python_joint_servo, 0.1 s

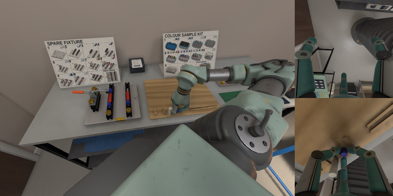R joints 108 100 -124 138 -134 98 27, 237 -426 31, 0 0 -100, -95 30 0, 25, tips 0 -20 147, 18 10 147, -19 10 146. L joints -3 128 24 125 -79 99 -79, 307 332 324, 0 0 -100, 0 -100 0, 142, tips 0 82 147, 71 -41 147, -71 -41 147. Torso joints 380. Base. Head -43 49. Camera 80 -54 552, 48 -45 -75, -68 -74 0
right.servo_j([1.888, 1.752, -2.167, 2.415, -2.342, 1.709, 0.479])
right.gripper.move(0.025)
right.move_thumb(0.000, -0.020, 0.147)
right.move_index(0.018, 0.010, 0.147)
right.move_middle(-0.019, 0.010, 0.146)
left.servo_j([-0.051, 2.229, 0.412, 2.174, -1.382, 1.736, -1.387])
left.gripper.move(0.142)
left.move_thumb(0.000, 0.082, 0.147)
left.move_index(0.071, -0.041, 0.147)
left.move_middle(-0.071, -0.041, 0.147)
torso.move(0.380)
base.move(0.000, 0.000, 0.000)
head.move(-0.744, 0.851)

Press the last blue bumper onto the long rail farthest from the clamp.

right.gripper.move(0.017)
right.move_thumb(0.000, -0.015, 0.147)
right.move_index(0.014, 0.008, 0.147)
right.move_middle(-0.015, 0.008, 0.146)
